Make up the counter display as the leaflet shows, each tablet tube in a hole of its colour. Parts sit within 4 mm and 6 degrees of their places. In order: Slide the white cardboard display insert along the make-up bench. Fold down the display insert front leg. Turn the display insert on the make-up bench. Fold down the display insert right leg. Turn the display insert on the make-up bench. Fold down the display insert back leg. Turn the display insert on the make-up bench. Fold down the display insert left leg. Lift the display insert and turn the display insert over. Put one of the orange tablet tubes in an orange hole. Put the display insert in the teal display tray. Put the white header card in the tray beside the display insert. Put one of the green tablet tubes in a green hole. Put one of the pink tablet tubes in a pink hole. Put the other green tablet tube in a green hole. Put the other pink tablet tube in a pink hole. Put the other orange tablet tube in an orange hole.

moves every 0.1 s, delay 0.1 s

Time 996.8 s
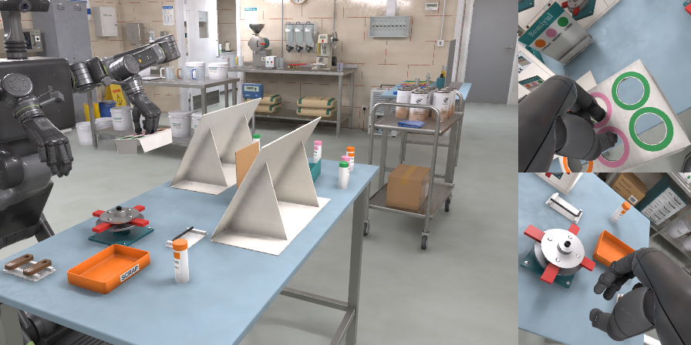C518 R374584528500600500584500446018t515530624i523563625m507563625r490540566l479539559e282518507 L406581614481598508412479542000t515462624i516444625m506456573r490459564l479461558e413517697

R498501505511500493500 L501499494500491502500
R497502508513501491500 L501499492500489502500
R496503511515501490500 L502499492500488502500
R497503513515501490500 L502499492500488501500
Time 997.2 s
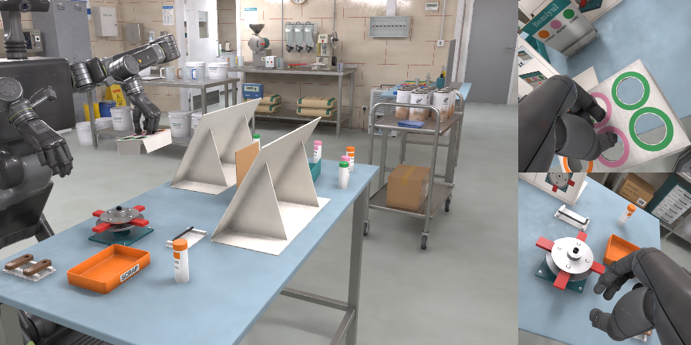C518 R374584530510598515584500446018t515530624i523563625m507563625r490540566l479539559e276522506 L407581611477597506408477531000t515462624i516444625m506456573r490459564l479461558e413516693

R498503514515501490500 L502499493500488502500
R498503517515501490500 L502500493500488502500
R498503518516500490500 L503500493500488502500
R498503520516500490500 L502499492500488502500
